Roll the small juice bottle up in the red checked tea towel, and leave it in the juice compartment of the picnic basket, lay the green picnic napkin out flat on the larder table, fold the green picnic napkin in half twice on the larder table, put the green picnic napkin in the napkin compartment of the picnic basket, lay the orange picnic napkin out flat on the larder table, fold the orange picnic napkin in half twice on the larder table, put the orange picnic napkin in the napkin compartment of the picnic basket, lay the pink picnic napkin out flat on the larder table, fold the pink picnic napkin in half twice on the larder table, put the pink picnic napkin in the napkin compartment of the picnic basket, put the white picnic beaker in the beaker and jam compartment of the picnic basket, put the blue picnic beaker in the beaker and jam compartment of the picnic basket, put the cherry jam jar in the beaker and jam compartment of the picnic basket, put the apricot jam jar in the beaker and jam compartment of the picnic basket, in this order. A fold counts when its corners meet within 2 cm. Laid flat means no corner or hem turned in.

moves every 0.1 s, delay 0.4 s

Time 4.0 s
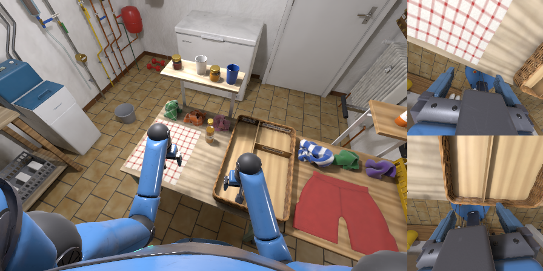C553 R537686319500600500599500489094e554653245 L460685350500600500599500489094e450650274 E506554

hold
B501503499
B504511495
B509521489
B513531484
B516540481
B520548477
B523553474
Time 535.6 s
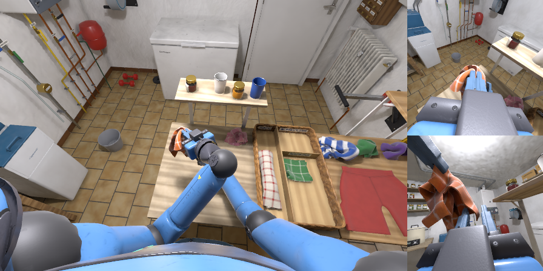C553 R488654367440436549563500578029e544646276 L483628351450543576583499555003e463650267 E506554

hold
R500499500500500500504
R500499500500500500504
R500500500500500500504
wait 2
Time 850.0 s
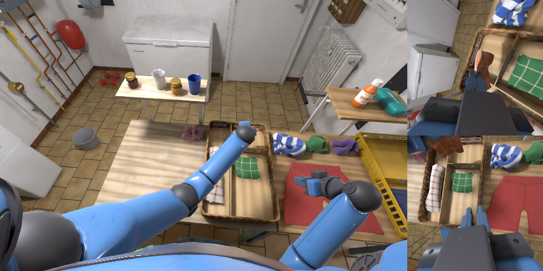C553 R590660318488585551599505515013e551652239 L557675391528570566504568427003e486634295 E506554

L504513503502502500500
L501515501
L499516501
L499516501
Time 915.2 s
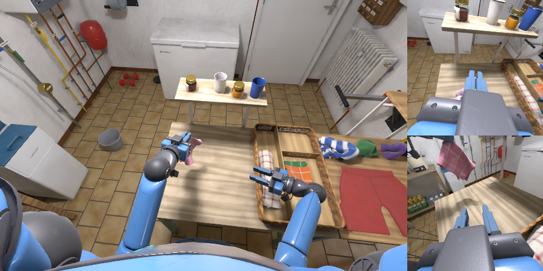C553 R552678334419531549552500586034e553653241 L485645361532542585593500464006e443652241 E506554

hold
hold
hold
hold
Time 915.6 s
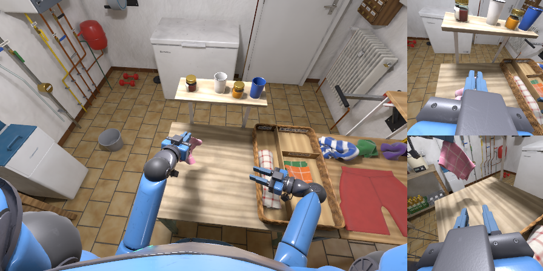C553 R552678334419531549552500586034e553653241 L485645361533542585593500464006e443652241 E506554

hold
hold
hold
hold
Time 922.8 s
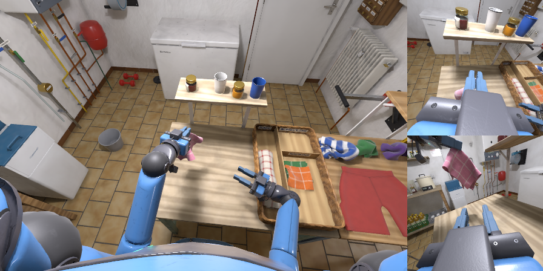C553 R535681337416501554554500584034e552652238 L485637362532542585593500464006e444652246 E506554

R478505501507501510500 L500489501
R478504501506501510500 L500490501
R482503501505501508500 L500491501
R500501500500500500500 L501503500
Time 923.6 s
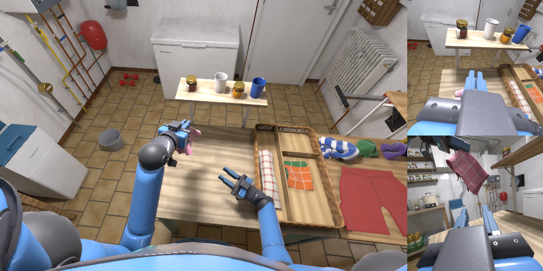C553 R521684338420473553556499583034e555653243 L485628363533542585593500464006e447653253 E506554

hold
hold
hold
hold
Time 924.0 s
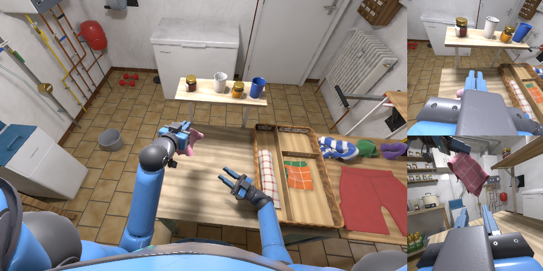C553 R520683338420473553556499583034e555653244 L485630363532542585593500464006e446653252 E506554

hold
hold
hold
hold
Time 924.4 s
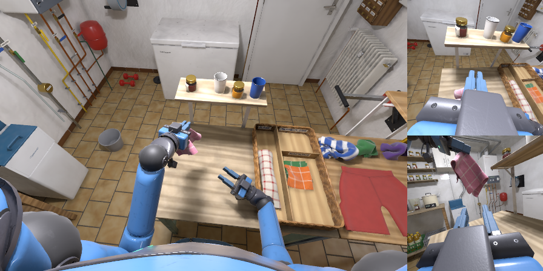C553 R520683338420473553556499583034e555653244 L485630363532542585593500464006e446653252 E506554

hold
hold
hold
hold
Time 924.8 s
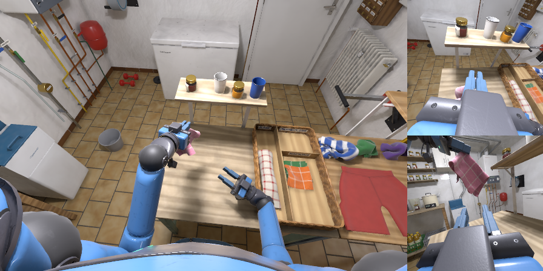C553 R520683338420473553556499583034e555653244 L485630363532542585593500464006e446653252 E506554

hold
hold
hold
hold
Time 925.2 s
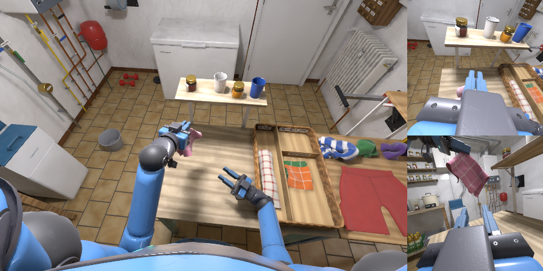C553 R520683338420473553556499583034e554653244 L485630363533542585593500464006e446653252 E506554

hold
hold
hold
hold
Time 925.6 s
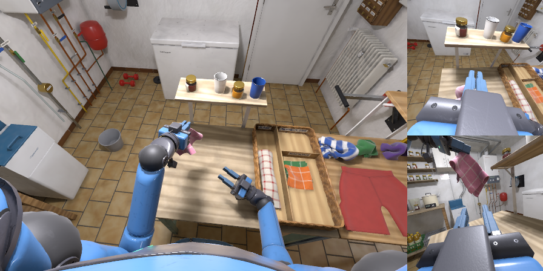C553 R520683338420473553556499583034e554653244 L485630363533542585593500464006e446653252 E506554

hold
hold
hold
hold
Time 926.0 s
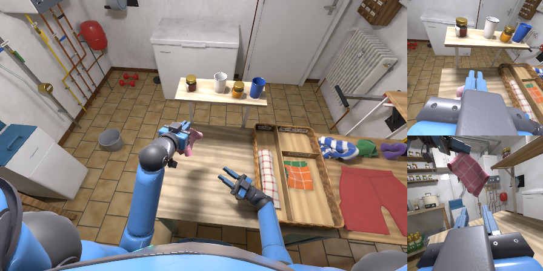C553 R520683338420473553556499583034e554653244 L485630363532542585593500464006e446653252 E506554

hold
hold
hold
hold
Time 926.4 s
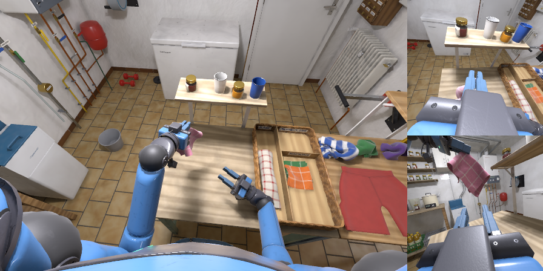C553 R520683338420473553556499583034e554653244 L485630363532542585593500464006e446653252 E506554

hold
hold
hold
hold
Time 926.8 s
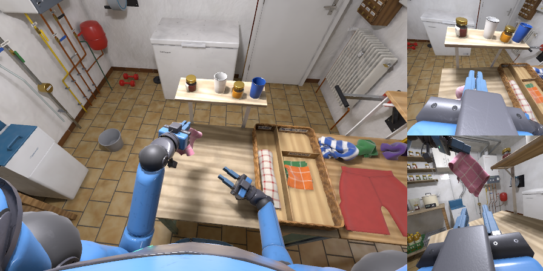C553 R520683338420473553556499583034e554653244 L485630363533542585593500464006e446653252 E506554

hold
hold
hold
hold
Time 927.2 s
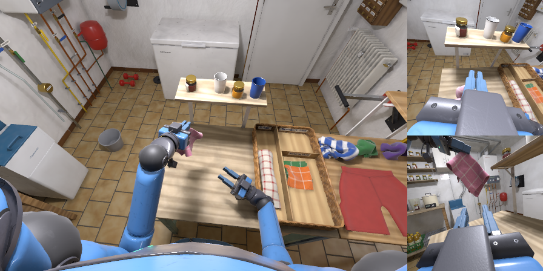C553 R520683338420473553556499583034e554653244 L485630363533542585593500464006e446653252 E506554

hold
hold
hold
hold
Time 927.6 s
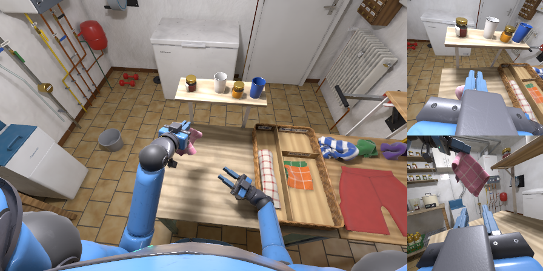C553 R520683338420473553556499583034e554653244 L485630363532542585593500464006e446653252 E506554

hold
hold
hold
hold
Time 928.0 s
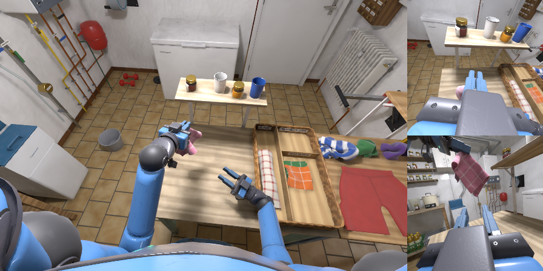C553 R520683338420473553556499583034e554653244 L485630363533542585593500464006e446653252 E506554

hold
hold
hold
hold
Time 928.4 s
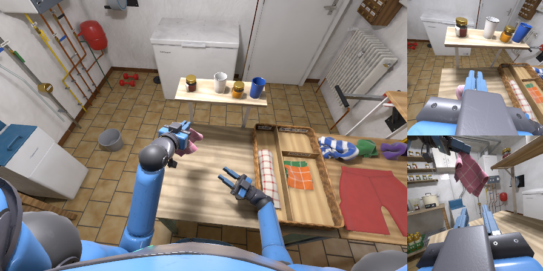C553 R520683338420473553556499583034e554653244 L485630363532542585593500464006e446653252 E506554

hold
hold
hold
hold
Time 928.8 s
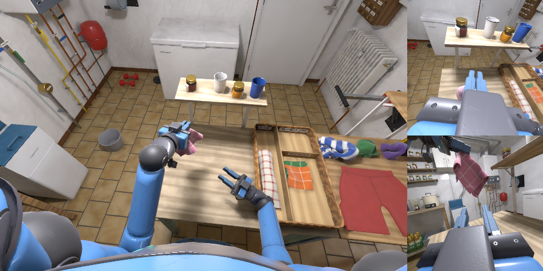C553 R520683338420473553556499583034e554653244 L485630363533542585593500464006e446653252 E506554

hold
hold
hold
hold
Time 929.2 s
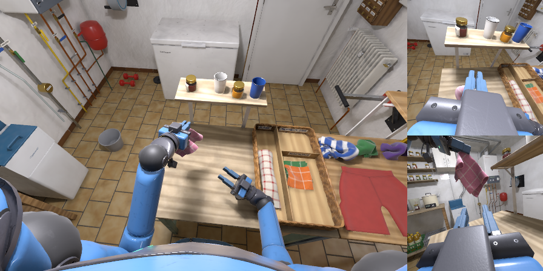C553 R520683338420473553556499583034e554653244 L485630363533542585593500464006e446653252 E506554

hold
hold
hold
hold
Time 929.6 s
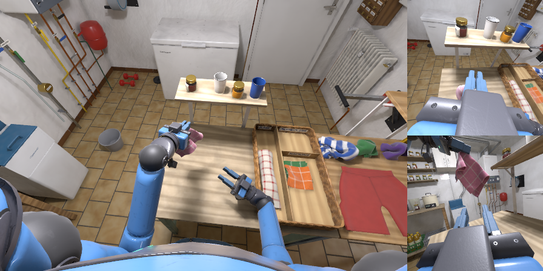C553 R520683338420473553556499583034e554653244 L485630363532542585593500464006e446653252 E506554

hold
hold
hold
hold
